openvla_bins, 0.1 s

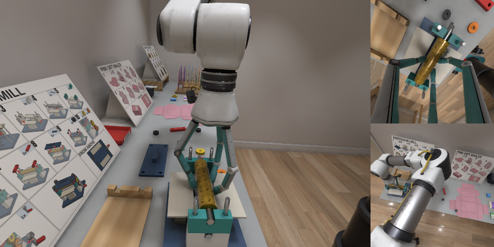R 46 128 402, -5 93 37, 100 3 4, 32, tips 0 -25 200, 16 13 199, -16 13 199. Base. Camera 364, 5 -92 -38

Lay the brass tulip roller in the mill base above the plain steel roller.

128 128 128 128 128 128 47 128 126 128 129 128 127 127 128 127 128 128 128
